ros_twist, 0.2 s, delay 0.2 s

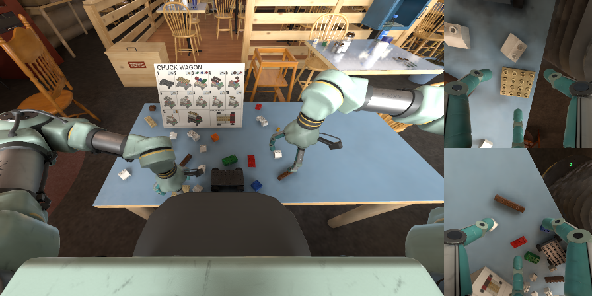R 400 -231 860, 0 0 -100, -41 91 0, 93, tips 0 -54 146, 47 27 146, -48 27 147. L 315 158 753, 0 0 -100, -80 -60 0, 98, tips 0 57 147, 49 -28 147, -50 -29 146. Base. Head 0 52. Camera 101 -1 1280, 62 0 -79, 0 -100 0

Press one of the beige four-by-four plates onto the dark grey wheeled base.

right_twist: {linear: {x: 0.000, y: 0.000, z: 0.000}, angular: {x: 0.00, y: 0.00, z: 0.00}}
right_gripper: {position: 0.093}
right_thumb: {thumb_x: 0.000, thumb_y: 0.000, thumb_z: 0.000}
right_index: {index_x: 0.000, index_y: 0.000, index_z: 0.000}
right_middle: {middle_x: 0.000, middle_y: 0.000, middle_z: 0.000}
left_twist: {linear: {x: -0.002, y: 0.000, z: -0.021}, angular: {x: 0.00, y: -0.02, z: 0.04}}
left_gripper: {position: 0.099}
left_thumb: {thumb_x: 0.000, thumb_y: 0.000, thumb_z: 0.000}
left_index: {index_x: 0.000, index_y: 0.000, index_z: 0.000}
left_middle: {middle_x: 0.000, middle_y: 0.000, middle_z: 0.000}
cmd_vel: {linear: {x: 0.000, y: 0.000}, angular: {z: 0.00}}
head: {pan: 0.00, tilt: 0.00}
